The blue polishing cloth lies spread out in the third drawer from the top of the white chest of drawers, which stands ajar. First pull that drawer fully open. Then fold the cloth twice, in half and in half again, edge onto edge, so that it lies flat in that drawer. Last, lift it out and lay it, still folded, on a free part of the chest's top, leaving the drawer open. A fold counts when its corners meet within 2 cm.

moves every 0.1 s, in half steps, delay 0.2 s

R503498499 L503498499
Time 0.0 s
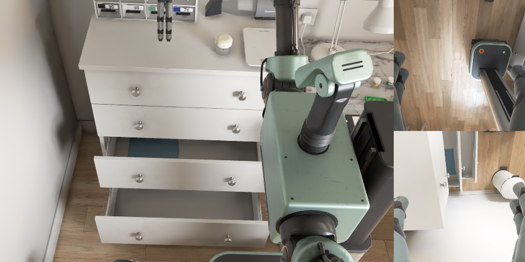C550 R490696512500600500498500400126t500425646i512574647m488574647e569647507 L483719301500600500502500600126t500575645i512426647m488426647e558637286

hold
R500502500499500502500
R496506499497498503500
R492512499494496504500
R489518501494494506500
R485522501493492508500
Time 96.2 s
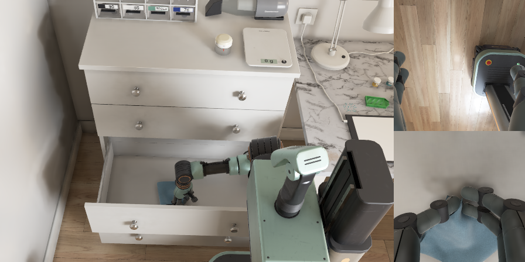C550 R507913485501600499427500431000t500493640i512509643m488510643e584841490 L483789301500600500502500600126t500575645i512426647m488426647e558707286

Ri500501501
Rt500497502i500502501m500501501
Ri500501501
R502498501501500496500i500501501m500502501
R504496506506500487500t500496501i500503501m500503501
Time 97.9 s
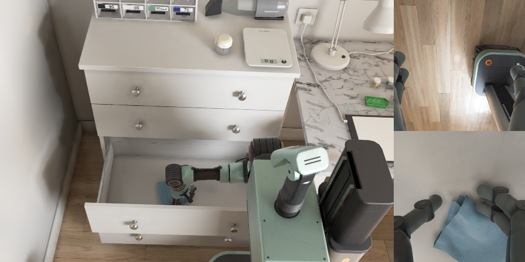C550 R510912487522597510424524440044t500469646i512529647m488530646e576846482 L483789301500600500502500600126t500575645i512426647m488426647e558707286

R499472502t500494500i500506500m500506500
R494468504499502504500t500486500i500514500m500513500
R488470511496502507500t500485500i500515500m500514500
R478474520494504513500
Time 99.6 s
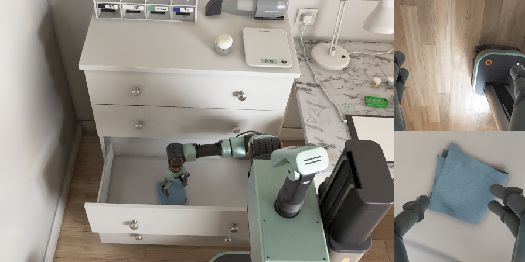C550 R499899496500600500419500442067t500458646i512541647m488542646e577832503 L483789301500600500502500600126t500575645i512426647m488426647e558707286

R508504503500468500500t500503500i500498500m500495500
R509504503501466498500t500500499m500499500
R509504503501464498500t500505499i500495499m500497500
R509506503501464498500t500501500i500499499m500499500
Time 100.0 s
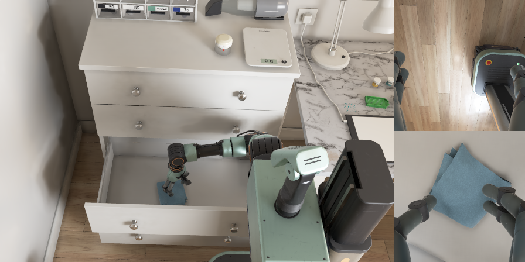C550 R500900497501600500433501426057t500463645i512536647m488538646e578832504 L483789301500600500502500600126t500575645i512426647m488426647e558707286

R509506503501464498500t500505500i500496499m500496500
R509506503501464498500t500499500i500502500m500498500
R509504505500464500500t500499500
R509504503500464500500
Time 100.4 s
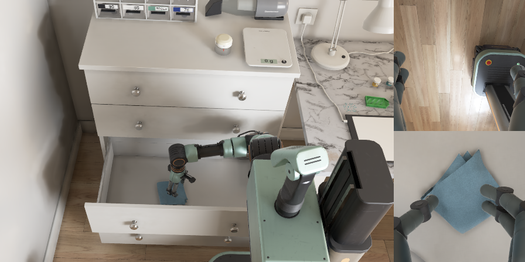C550 R502902497502600501453502412052t500466645i512533646m488536646e579832503 L483789301500600500502500600126t500575645i512426647m488426647e558707286

R509504503501464498500
R509506503501464498500
R509506503501464498500
R509504503500464500500
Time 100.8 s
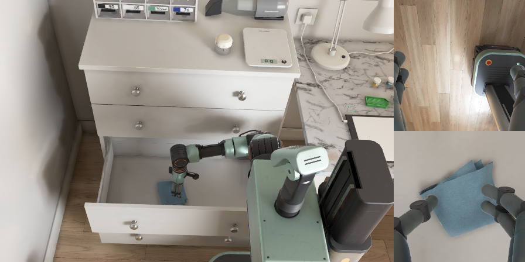C550 R504903498503600502478502402054t500464645i512535646m488535646e580831504 L483789301500600500502500600126t500575645i512426647m488426647e558707286

R509504503500464500500
R509504505501464498500
R507504504501464498500
R508506503501464498500
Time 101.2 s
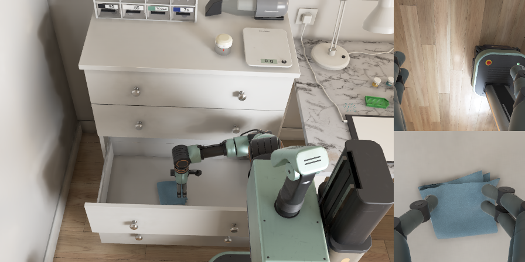C550 R506904499503600503506502400054t500464645i512535646m488535646e581831504 L483789301500600500502500600126t500575645i512426647m488426647e558707286

R509506503500464500500
R509506503500464500500
R509504503501464498500
R508504503501466498500
